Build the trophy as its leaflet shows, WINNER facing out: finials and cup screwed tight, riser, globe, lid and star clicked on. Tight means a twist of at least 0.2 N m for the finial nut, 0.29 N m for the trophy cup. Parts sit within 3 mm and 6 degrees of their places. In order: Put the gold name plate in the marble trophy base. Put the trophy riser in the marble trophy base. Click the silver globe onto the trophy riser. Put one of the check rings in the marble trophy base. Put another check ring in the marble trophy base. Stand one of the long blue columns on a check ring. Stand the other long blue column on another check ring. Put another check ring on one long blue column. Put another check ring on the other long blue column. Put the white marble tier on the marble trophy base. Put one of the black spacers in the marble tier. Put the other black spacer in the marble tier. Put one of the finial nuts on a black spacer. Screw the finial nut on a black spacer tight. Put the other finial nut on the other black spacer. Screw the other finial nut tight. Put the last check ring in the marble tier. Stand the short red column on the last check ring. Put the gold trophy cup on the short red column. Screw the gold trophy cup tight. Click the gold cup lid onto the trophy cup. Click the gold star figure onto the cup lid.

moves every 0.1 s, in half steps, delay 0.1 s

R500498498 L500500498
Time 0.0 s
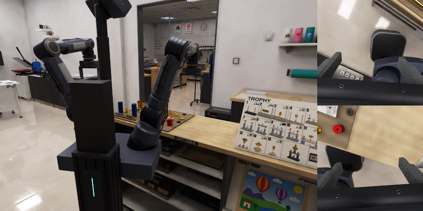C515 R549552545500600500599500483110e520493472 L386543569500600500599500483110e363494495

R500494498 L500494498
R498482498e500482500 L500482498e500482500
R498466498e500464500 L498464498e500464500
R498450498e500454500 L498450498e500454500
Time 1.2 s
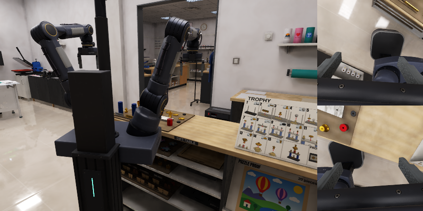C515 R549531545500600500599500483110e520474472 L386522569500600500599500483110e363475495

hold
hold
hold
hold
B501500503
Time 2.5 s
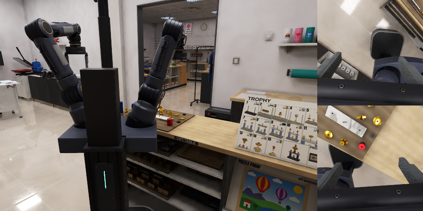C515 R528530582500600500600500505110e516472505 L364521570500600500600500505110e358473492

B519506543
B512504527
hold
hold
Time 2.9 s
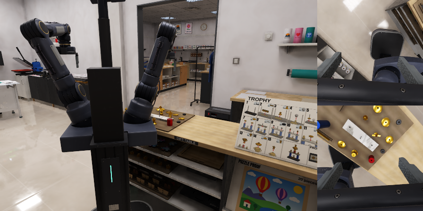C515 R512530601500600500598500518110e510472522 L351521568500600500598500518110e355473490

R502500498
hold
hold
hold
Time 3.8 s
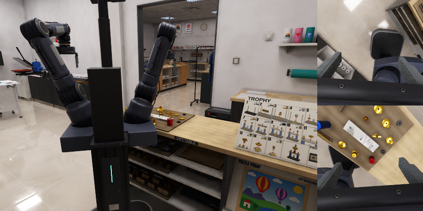C515 R512530601500600500598500518110e509472523 L351521568500600500598500518110e354473491

hold
hold
hold
hold
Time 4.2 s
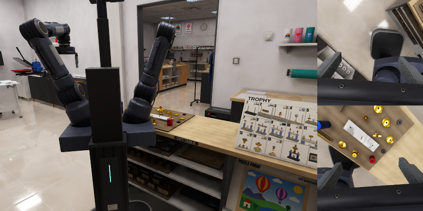C515 R512530600500600500599500517110e509472522 L351521569500600500599500517110e354473491

hold
hold
B502502495
B506508482
B513516463
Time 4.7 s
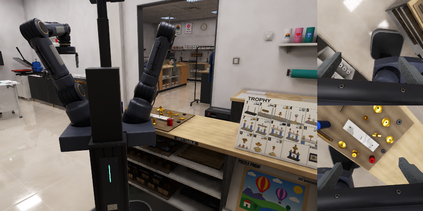C515 R513530599500600500599500515110e508472522 L351521571500600500599500515110e352473493

B519524448
B523527439
B523528437
B520524446
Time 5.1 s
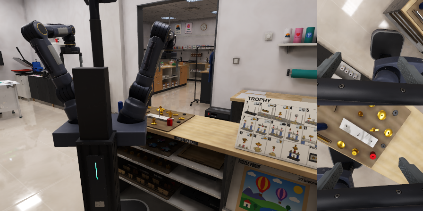C515 R516530593500600500600500501110e502472517 L351521588500600500600500501110e344473508

B515518459
B508509477
hold
hold
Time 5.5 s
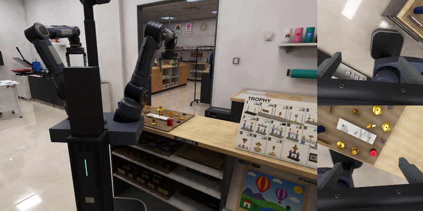C515 R518530589500600500600500491110e495472514 L354522600500600500600500491110e337473524

hold
hold
R498498500 L498500500
B499496493
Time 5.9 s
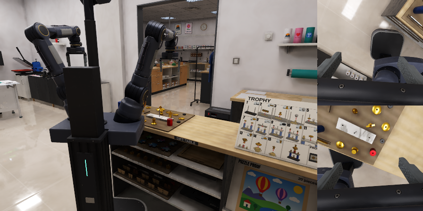C515 R518530589500600500600500491110e495472514 L354521600500600500600500491110e337473524

B495488478
B491478460
B487471447
B485467439
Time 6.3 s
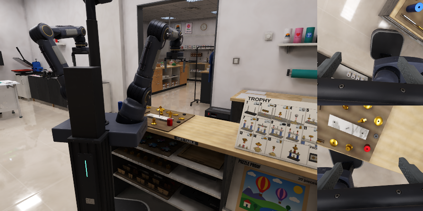C515 R529530578500600500599500483110e499472507 L367521601500600500599500484110e342473526

B486468440
B488473449
B492481464
R494498501 B496490481
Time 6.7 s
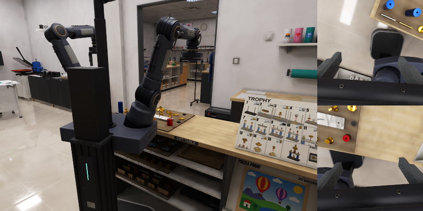C515 R551530551499600500595501468110e510472486 L394521600500600500595500468110e358473531

B499492485
B498484474
B496473456
B495466444
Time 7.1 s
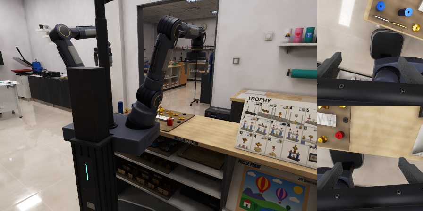C515 R557529542500600500592500462110e513472479 L404522601501600500592499462110e364473533

B495464439
B495465441
B496472452
B497483470
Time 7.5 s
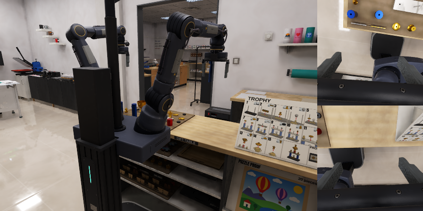C515 R577530512499600500585501447110e521472459 L436521596500600500585500447110e383473537

hold
hold
hold
hold
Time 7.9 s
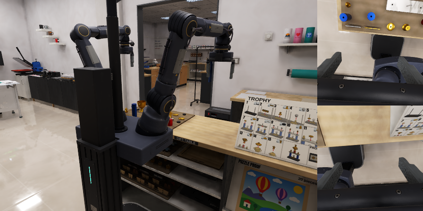C515 R579530506500600500583500444110e523472452 L441521595500600500583500444110e389473537

hold
hold
hold
R477498512500502500500 L478510504500492500500
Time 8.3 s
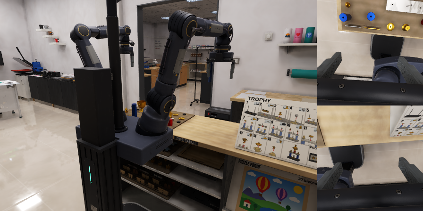C515 R579530506500600500583500444110e523472452 L441521595500600500583500444110e389473537

R451500526500506500500 L457522510500484500500
R428512542500514500500 L434534516500478500500
R415530551500524500500 L422544521500472500500
R413544556500530500500 L414548522500468500500
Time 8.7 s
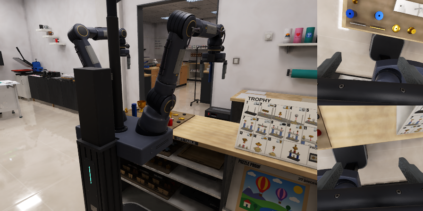C515 R566533514500600500577500436110e521472450 L429528598500600500590500457110e387473533

R415548557500532500500 L413546524500468500500
R415550557502532500500 L416544522502470500500
R415550557502532500460 L418542521502470500500
R415550555502532502460 L422540517500472500500
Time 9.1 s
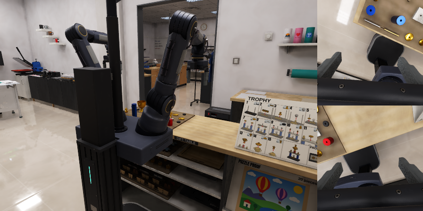C515 R551542524501600500563500422110e523472452 L414536603500600500597500476110e387473530

R413552554500532502460 L430538518500474500500
R413550550500532500500 L449528513500482502500
R411550548502532500460 L467518509500488502500
R411550548502532500460 L484508505
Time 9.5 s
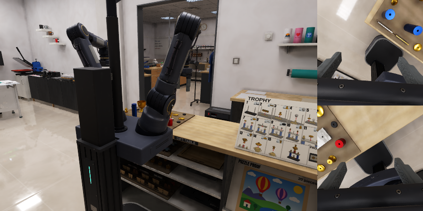C515 R533553535501600499543499410086e529472459 L401544606500600499600500491110e389472530

R411552552502532502460 L494502501502498500500
R413554556502532502460
R417554557502532500462
R419554555500532500500
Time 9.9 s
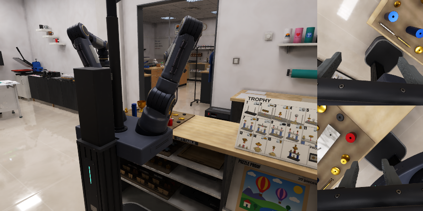C515 R514564547500600500522500402038e534473475 L400544607500600500600500493110e389472530

R419554555500532500500
R419554557502534500500
R419550557502534500500
R421546557502532502500
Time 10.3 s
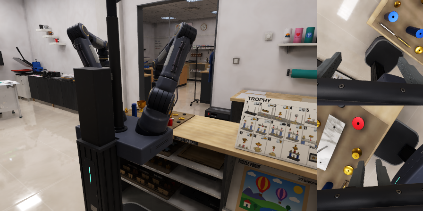C515 R497576558501600499498499400021e531476498 L400544607500600500600500493110e389472530

R418548561502532500500e453532594
R419548557502532500500
R415548555502532500500
R417544553502532500500
